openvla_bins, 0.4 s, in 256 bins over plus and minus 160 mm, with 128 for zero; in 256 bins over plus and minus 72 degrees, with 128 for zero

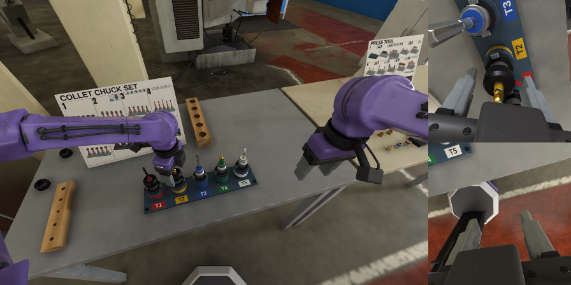R 247 72 427, 0 66 76, 98 -15 13, 59. L -131 102 568, 0 66 75, -26 72 -64, 64. Base. Head 0 49. Camera 1472, 0 -66 -75

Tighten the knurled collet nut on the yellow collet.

128 128 128 128 128 128 161 128 129 128 128 128 128 153 128 128 128 128 128
